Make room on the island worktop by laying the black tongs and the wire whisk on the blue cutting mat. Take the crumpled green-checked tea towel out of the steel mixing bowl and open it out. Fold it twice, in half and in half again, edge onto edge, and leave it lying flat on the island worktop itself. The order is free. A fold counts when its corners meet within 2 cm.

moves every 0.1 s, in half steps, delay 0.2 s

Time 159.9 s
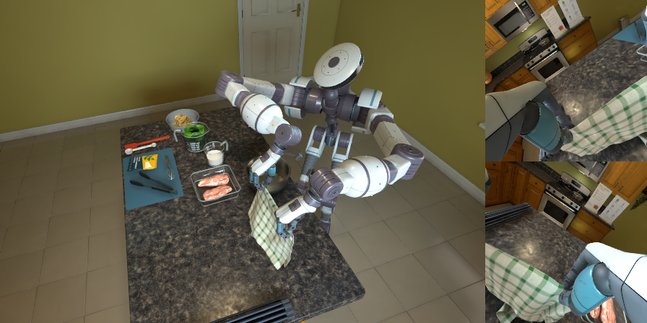C541 R514740487500600499405500468000t522548652i525569654m504562653e476676592 L533742429500600500595500532000t520452652i531437655m504439654e656711487

R566564522 L568570520e584534500
R568568522 L568572522
R570574524 L568576522
R568578524e520526460 L568578522
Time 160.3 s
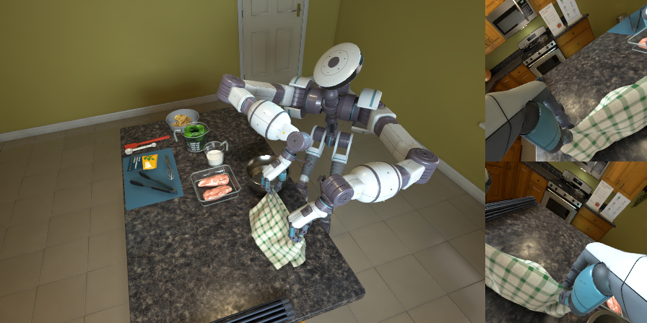C541 R527753491500600499405500468000t522548652i525569654m504562653e479678586 L546756433500600500595500532000t520452652i531437655m504439654e673717487

R566574522e526522458 L566576520
R564570522e526524458 L564574522
R562566522e526526458 L562566520
R554558520 L554560518
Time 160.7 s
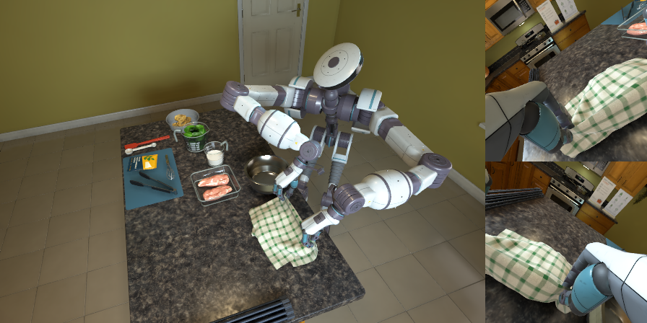C541 R541769496500600500405500468000t522548652i525569654m504562653e484684577 L560772438500600500595500532000t520452652i531437655m504439654e689726490

R544550516 L544550516e546514514
R532534512 L532540512
R522524508 L522524506
R510510504 L510512504
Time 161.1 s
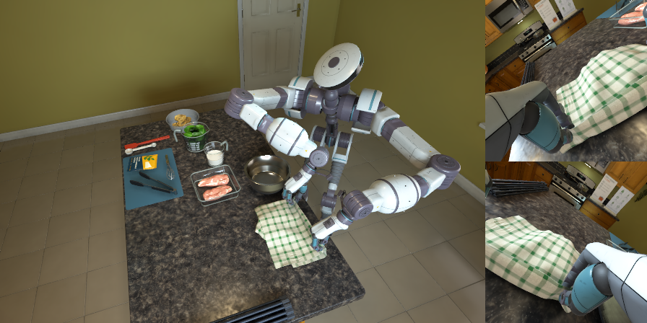C541 R550779499500600500405500468000t522548652i525569654m504562653e488689571 L570783441500600500595500532000t520452652i531437655m504439654e699730493

R504504502
hold
hold
hold
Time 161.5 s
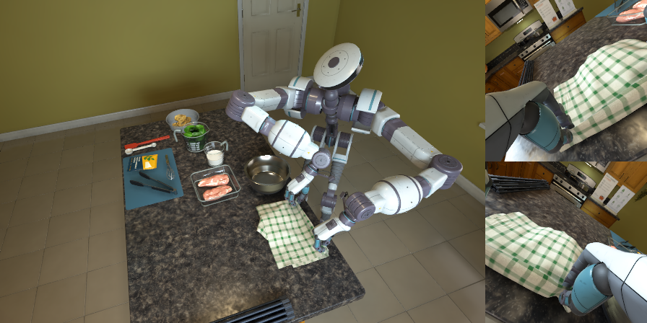C541 R552781500500600500405500468000t522548652i525569654m504562653e489690569 L571784442500600500595500532000t520452652i531437655m504439654e701730493

L502500500
hold
L500500500
hold
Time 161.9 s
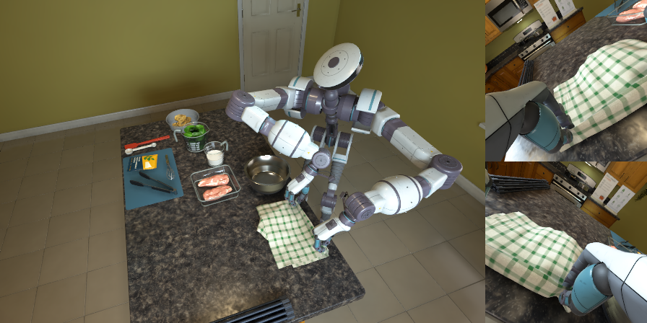C541 R552781500500600500405500468000t522548652i525569654m504562653e489690569 L571784442500600500595500532000t520452652i531437655m504439654e701730493

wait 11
Rt504532486i504478491m503490495 Lt505467485i497526488m502510494
Rt502518492i504489495m502500498 Lt504481492i498510495m502500497
Rt499495499i502507499m500515500 Lt502504499i499490499m501486500
Rt497482501i498517501m500524502 Lt501517501i499479500m500479501
Rt498478502i499518501m501522501 Lt501522502i499479500m501482500
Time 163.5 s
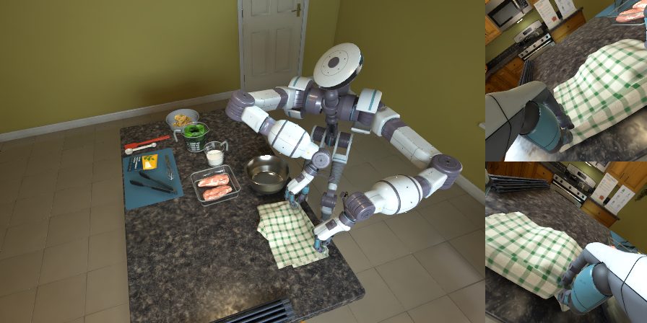C541 R552781500500600500405500468000t523549651i530570653m505565653e489690569 L571784442500600500595500532000t520450651i530433655m505434653e701730493

Rt499485502i500512501m501512501 Lt500516502i500485500m501487501
Rt500495501i500503500m501503500 Lt500506500i500495499m501494500
hold
Rm500499500 Lt500499500i500501500
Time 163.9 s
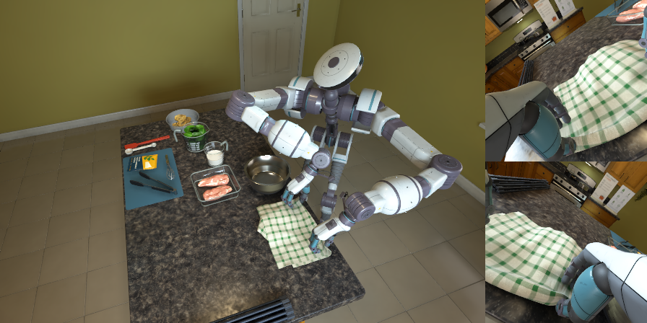C541 R552781500500600500405500468037t521530653i530587654m506586654e489690569 L571784442500600500595500532036t521470653i530414655m506415654e701730493

hold
R500496500 L500494500
R500480500 L502478498
R500458498 L506458496
R498436498e502462516 L508438490
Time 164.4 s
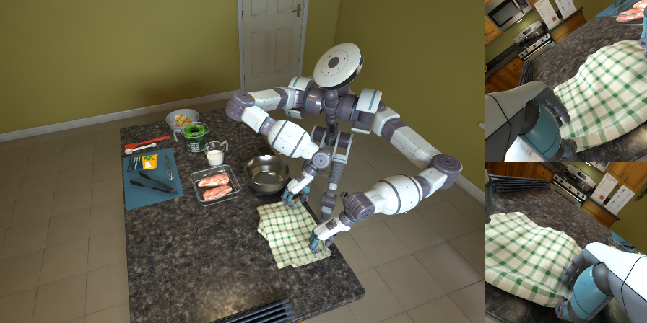C541 R552780500500600500405500468036t521530654i530586654m506586654e489689570 L571783442500600500595500532035t521470653i530414654m506414654e701730493

R496426492500496500500t500498499i500502500m500502500e500456522 L506434486500504500500t500503500i500497500m500498500
R490434472500482500500t500495499i500506500m500506500e492468524 L504452486500518500500t500506500i500494500m500494500
R482454452500466500500t500491500i500509500m500509500e484486524 L502476484500532500500t500509500i500491500m500491500
R472476432500452500500t500490500i500510500m500510500e472504526 L500488480500540500500t500510500i500490500m500490500
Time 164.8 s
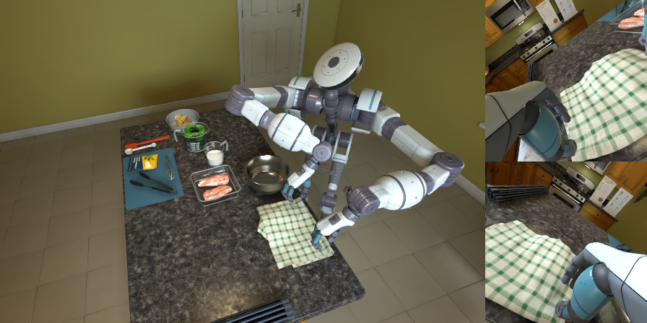C541 R552767499500600499406500465038t521529653i530587654m506587654e488682574 L573771439500600500596500529038t521471653i530413654m506413654e700726493

R468494420500442500500m500507500e466516526 L498494480500544498500
R466502416498438498500t500496500e464528524 L498494480500544498500
R466502414498438498500e466528522 L498494480502544500500
R464502414496438498500e468536518 L500496478502544500500
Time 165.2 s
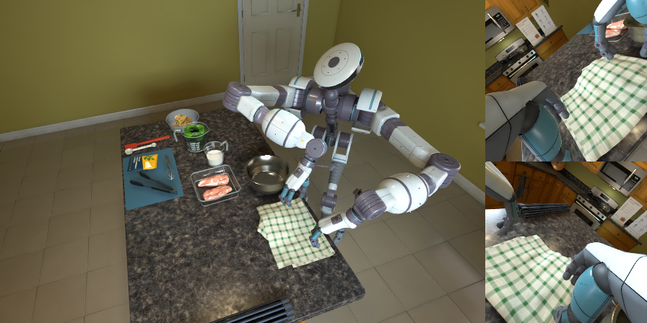C541 R545762482500600501428501430059t521519653i530598654m506598654e483684578 L573768435500600499600500496059t521482653i530402654m506402654e693728490

R466504412496436498500e472540512 L500496476500544498500
R466506414496436498500e478544504 L498498474500542498500
R466506416496438498500e482546500 L498496476500542498500
R468510420496440498500e490550490 L500496476500542498500
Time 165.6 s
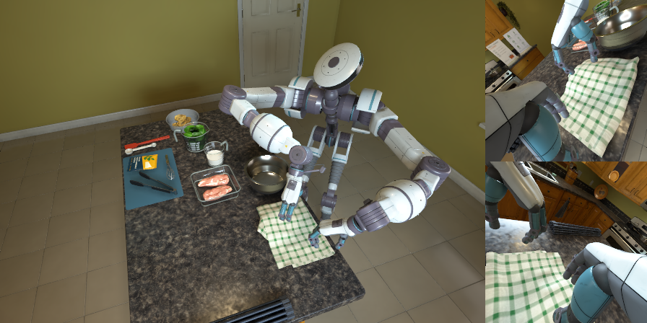C541 R539762466500600502461501408060t521518653i530598654m506598654e478691580 L573768431499600500595501469060t521482653i530402654m506401654e680729488

R470518424496442498500e496558482 L500494476500542498500
R472528424496452498500e506560472 L498496478500538498500
R470542426498460498500e516566462 L498500484500530498500
R474548430498464498500e522566460
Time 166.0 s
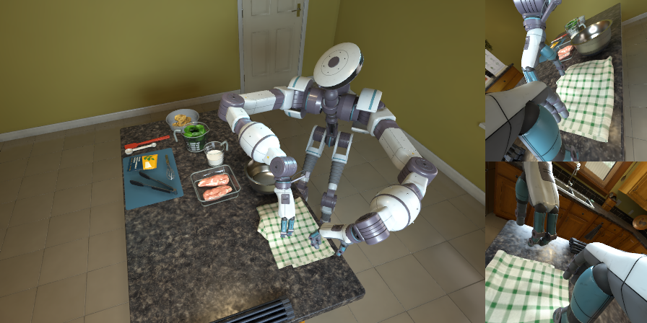C541 R533764450500600501502501400060t521518653i530598654m506598654e478702576 L573767426499600500581501442060t521482653i530402654m506401654e665727486

R480554442498468498500 L502500498
R486542456498476500500 L502496500498500498500
R490528472498484500500
R494514486
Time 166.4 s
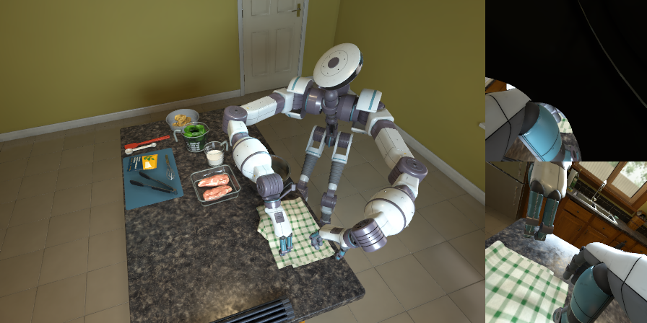C541 R528774436501600501527501404060t521518653i530598654m506598654e483715568 L572767424499600500575501434060t521482653i530402654m506401654e661726486

L500500500
hold
hold
R500506502
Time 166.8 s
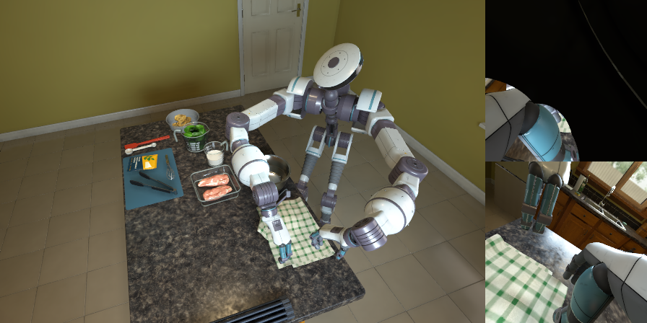C541 R527776434500600500532500405060t521518653i530598654m506598654e484717566 L573767424500600500575500434060t521482653i530402654m506401654e660726486

R500522502
R500538502498500502500
R500544502
R500536500
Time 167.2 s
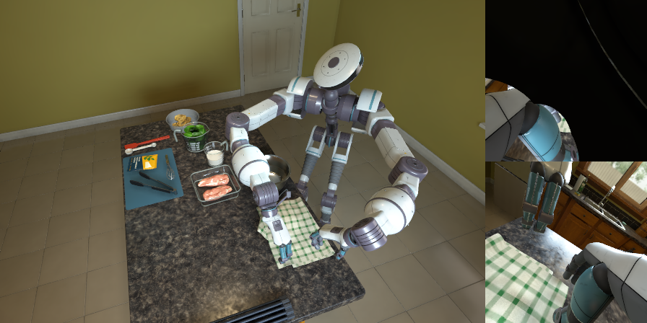C541 R527779434500600500532500405060t521518653i530598654m506598654e484719566 L573767424500600500575500434060t521482653i530402654m506401654e660726486

R500522500
R502512500
R502508500
R502508500
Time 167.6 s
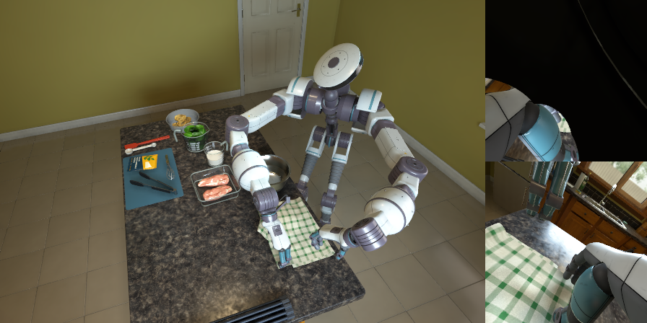C541 R527786434499600500532500405060t521518653i530598654m506598654e484722566 L573767424500600500575500434060t521482653i530402654m506401654e660726486

R500508500
R500506500t500504500i500498500m500498500
R500508500t500506500i500495500m500495500
Rt500506500
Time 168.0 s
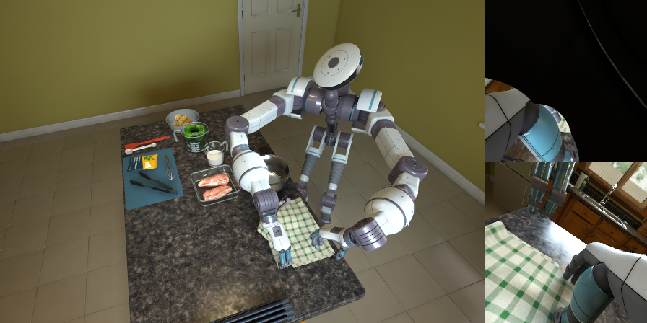C541 R527787434499600499532499405059t521518653i530598654m506598654e484723566 L573767424500600500575500434060t521482653i530402654m506401654e660726486

Rt500505500i500495500m500495500
Ri500495500m500495500
R498510500t501504500
Rt501504500i500496500m500496500
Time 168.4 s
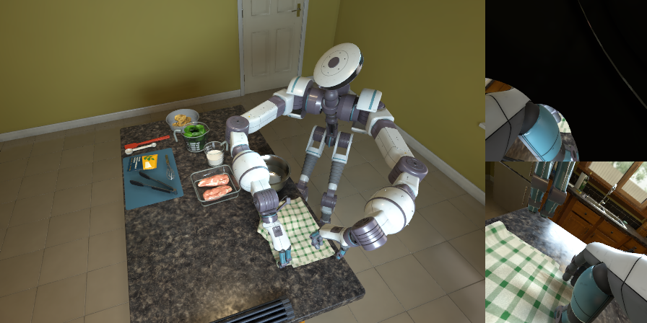C541 R527787434499600499532500405050t521522653i530593654m506592654e484723566 L573766425500600500575500434060t521482653i530402654m506401654e660726486

Rt501505500i500496500m500496500
Ri500496500m500496500
Rt500505500i500496500m500496500
R500508498t500505500i500496500m500496500
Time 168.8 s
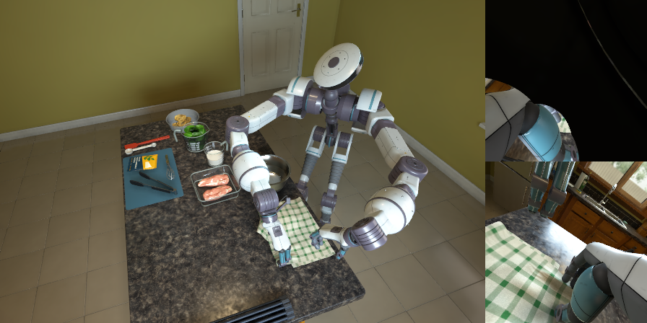C541 R527787434499600500532500405042t521525653i530588654m506587654e484723566 L573766425500600500575500434060t521482653i530402654m506401654e660726486

Rt500505500i500496500m500496500
R500510498t501506500i500496500m500496500
Rt501506500i500496500m500496500
Rt501506499i500496500m500496500
